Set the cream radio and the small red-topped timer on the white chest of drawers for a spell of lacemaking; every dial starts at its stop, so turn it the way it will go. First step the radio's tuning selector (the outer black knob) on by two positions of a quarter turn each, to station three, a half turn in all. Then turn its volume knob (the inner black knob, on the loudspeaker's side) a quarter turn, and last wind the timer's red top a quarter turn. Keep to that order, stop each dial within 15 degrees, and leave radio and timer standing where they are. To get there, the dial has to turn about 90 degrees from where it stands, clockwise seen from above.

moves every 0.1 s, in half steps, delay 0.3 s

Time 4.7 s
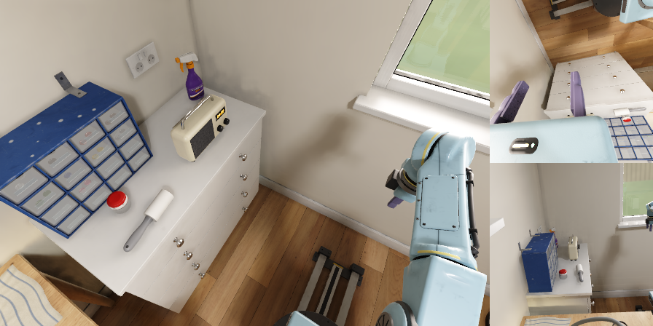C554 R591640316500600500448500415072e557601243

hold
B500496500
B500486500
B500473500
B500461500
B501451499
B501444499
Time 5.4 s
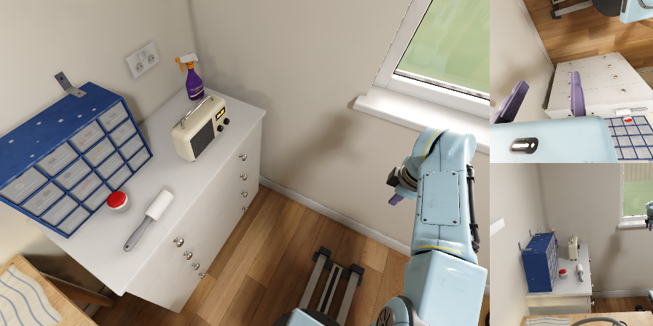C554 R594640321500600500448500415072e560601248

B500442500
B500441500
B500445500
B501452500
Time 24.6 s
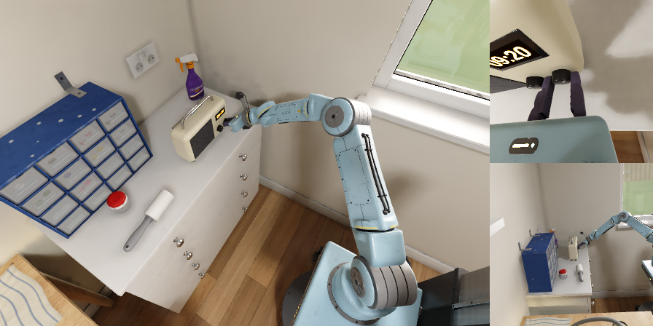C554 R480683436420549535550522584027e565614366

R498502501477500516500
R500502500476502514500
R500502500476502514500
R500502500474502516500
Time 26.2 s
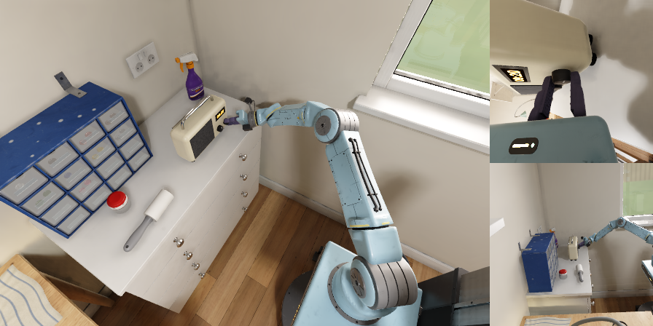C554 R479684434404526508526585545027e565628372

hold
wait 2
R500502500500500500515
R500502500500500500507
hold
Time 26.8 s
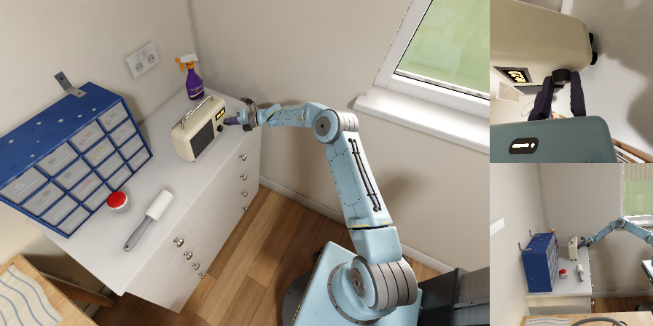C554 R479684434403525507525587543027e565628372

hold
hold
R500504503
R501504504502500499500
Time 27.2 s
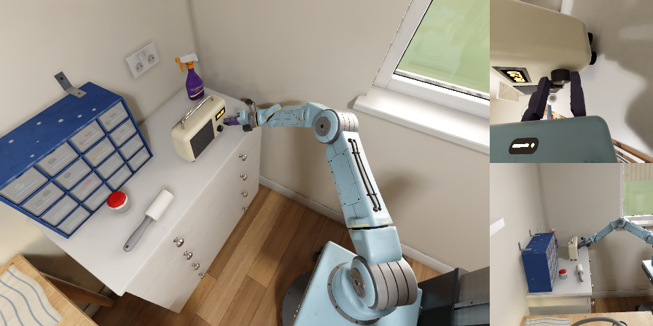C554 R479685434403525507525587543034e565629372

R501502504506500495500
R501498502512500493500
R501498502517500489500
R502498503522502485500
R502496503528500483500
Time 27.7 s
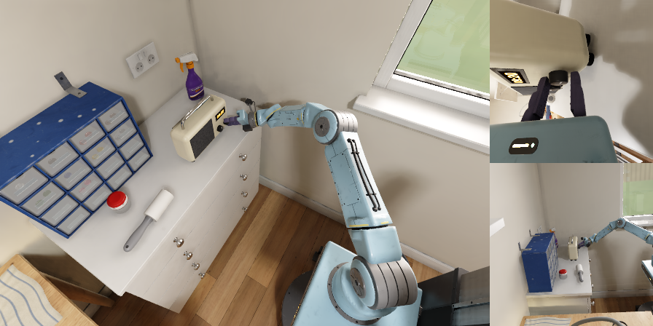C554 R479685435404527508527584546034e564628372

R502496503529500482500
R501496504531500481500e503476490
R500496503531500481500
R502496503532500482500
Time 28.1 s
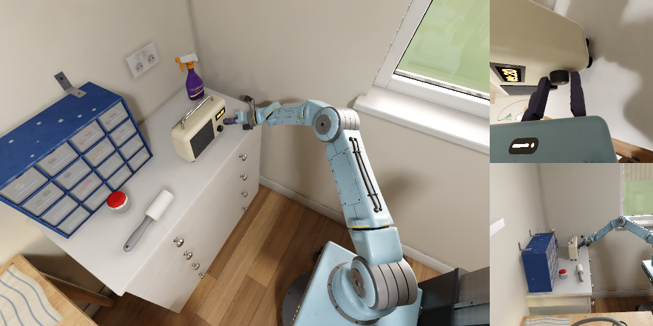C554 R480685436407535514536571560034e564622370

R501496502532500482500
R502496503531500481500
R501494502531500481500
R500494500531500481500
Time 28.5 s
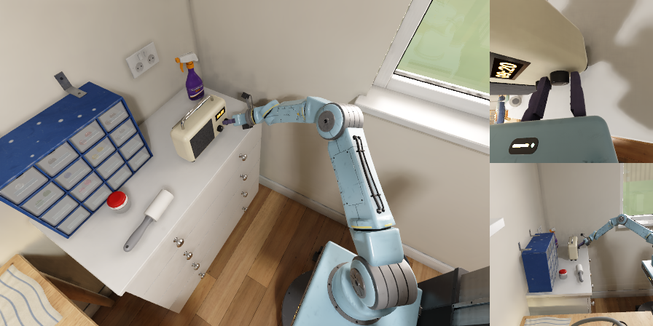C554 R480684436413543523544549575034e564618368

R501496502531500481500
R501494502531500481500
R501496502529502482500
R500496500523500487500
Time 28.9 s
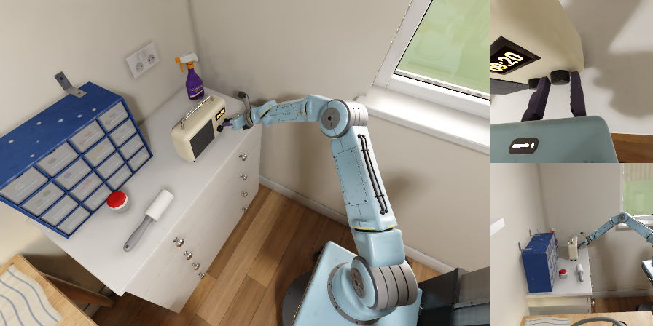C554 R480683437419548534549523584034e566614366

R502498499515498490500e512500503
R500498497514500492500
R499498498515500490500
R498496501523500487500
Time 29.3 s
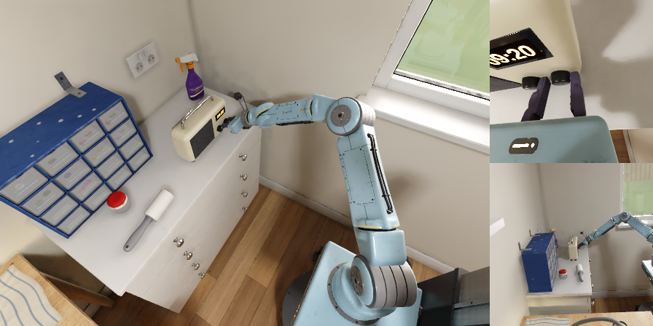C554 R481682437425550544551501586034e571615367

R498494501528500483500
R498492501529502482500
R501492502532502482500
R500494500529500482500
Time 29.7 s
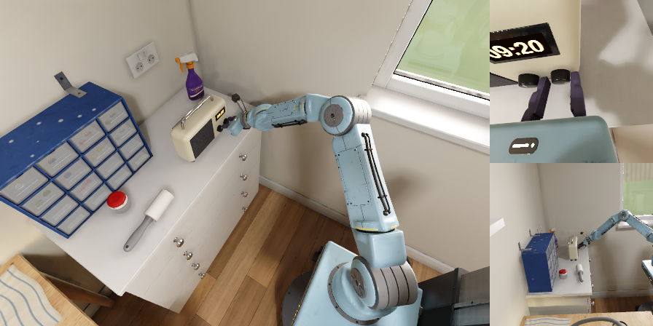C554 R480681437429549551550484585034e557606360

R500492500524500486500
R501496502520500489500
R499498498515500490500
R498502497
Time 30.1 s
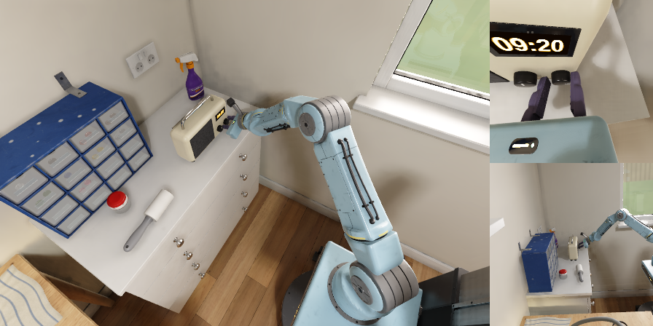C554 R481680437436546561547460579034e543602352

R498502497503502498500
R499502498
hold
hold
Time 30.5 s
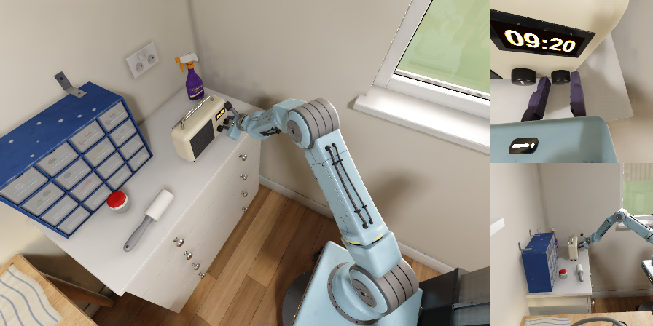C554 R480680437438543566544450575034e538602349

R500500500500500500490
hold
hold
hold
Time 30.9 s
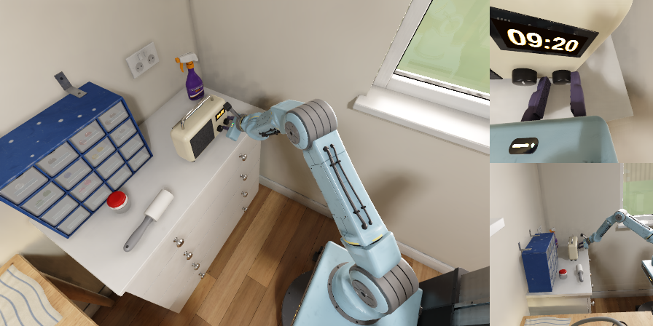C554 R480680436439543566545450574034e537602349

hold
R500500500500500500495
hold
hold
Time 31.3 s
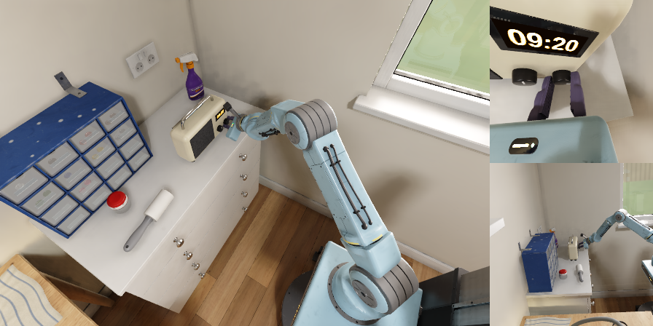C554 R480680436439543566544450574027e537602349

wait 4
R501502502
hold
hold
R501502502497500502500
R501502502494500505500
R501502502491500505500
R501504502488500507500
